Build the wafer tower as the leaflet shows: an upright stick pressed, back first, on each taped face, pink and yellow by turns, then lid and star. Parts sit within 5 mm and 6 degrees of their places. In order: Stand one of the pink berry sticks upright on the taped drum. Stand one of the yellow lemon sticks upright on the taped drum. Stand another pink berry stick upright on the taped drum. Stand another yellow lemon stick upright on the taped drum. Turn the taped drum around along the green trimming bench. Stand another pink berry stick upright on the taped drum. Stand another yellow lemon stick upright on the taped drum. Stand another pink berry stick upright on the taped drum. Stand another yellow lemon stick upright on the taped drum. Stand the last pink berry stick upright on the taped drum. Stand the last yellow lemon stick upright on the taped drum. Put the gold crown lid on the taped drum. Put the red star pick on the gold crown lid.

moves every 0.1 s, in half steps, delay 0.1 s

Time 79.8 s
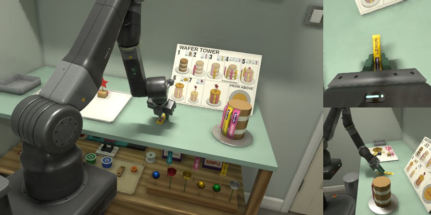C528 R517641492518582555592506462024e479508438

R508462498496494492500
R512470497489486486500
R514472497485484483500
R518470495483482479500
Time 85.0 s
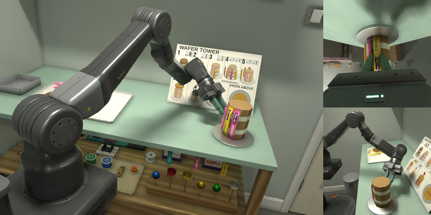C528 R579623475555557439574502568024e497539453

hold
R500504496
R500504494500500500514
R500504494500500500507
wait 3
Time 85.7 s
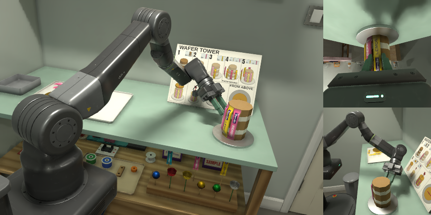C528 R579624475555557439574502568031e498539453

hold
R494500502
R488498509
R481490515
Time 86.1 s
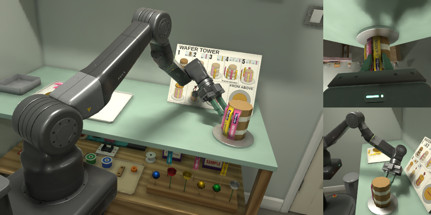C528 R578624475554557439574502568031e497539454

R477482519500500502500
R483478515502498508500
R490476506503494516540
R496472500501492522540
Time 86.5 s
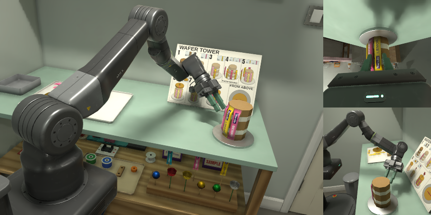C528 R575620478552561441572506569031e494536454

R496470500501490526540
R494464502503486530540
R492460502506484532540
R492458502507482530529
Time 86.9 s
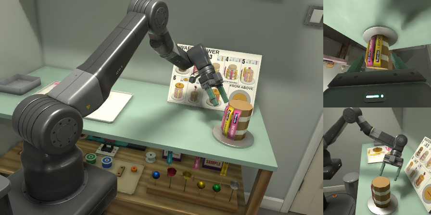C528 R574612479543573447562519576101e494529449

R494460502507482528500
R498460500507482528500
R502460498509480528500
R506462494511478525500
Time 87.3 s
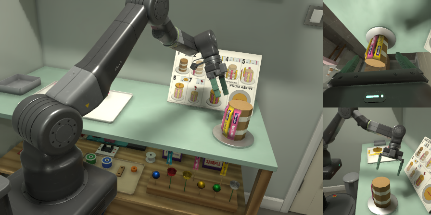C528 R574604479533584457545526586110e494522443

R508464490513478525500
R511468485513478525500
R517474483513478523500
R521478481513478521500
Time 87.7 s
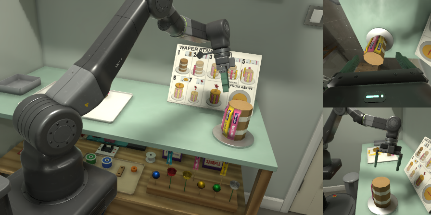C528 R577597477522593471524524594110e496517437

R523484477513476521500
R523488475515476519500
R523494473517476519500
R523498473517474517500
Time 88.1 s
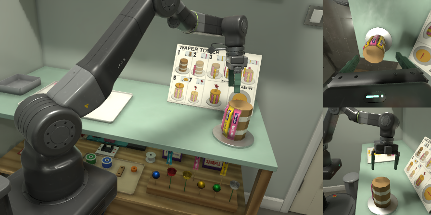C528 R582595472511598485503515599110e502516430

R523502473515474515500
R521508477515478515500
R519512483513480513500
R513516487508486508500
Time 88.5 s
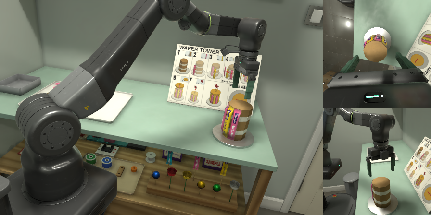C528 R588597467502600497484504599110e508517425

R506520490506492504500
R502514492504496502500
R500506494
hold
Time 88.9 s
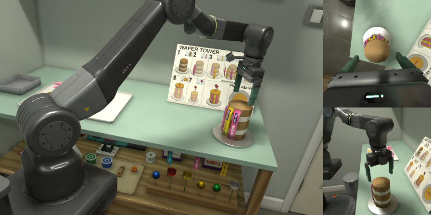C528 R589600465500600500480500598110e510518424

R498498500500500500500
hold
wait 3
R496496498
hold
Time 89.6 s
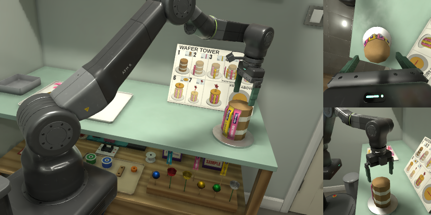C528 R589600465499600500480500598110e510518424

hold
R496498500
hold
hold
R498524500
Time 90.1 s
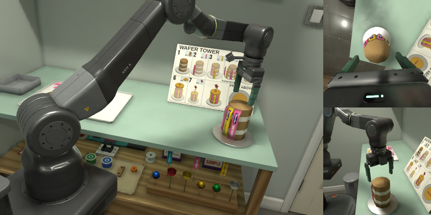C528 R589600465499600500480500598110e509518424

R498550500500502500500
R498558500
R498548500
R496538500
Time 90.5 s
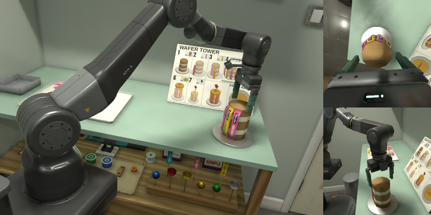C528 R589610466499600500481500598110e512522426

R496526500
R498512498
R498502498
hold
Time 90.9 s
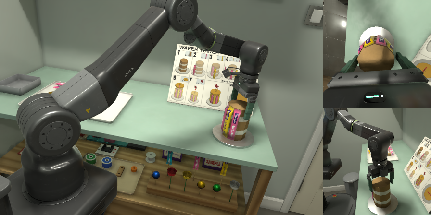C528 R589616466499600500481500598110e512523427

R498498500500500500472
hold
hold
hold
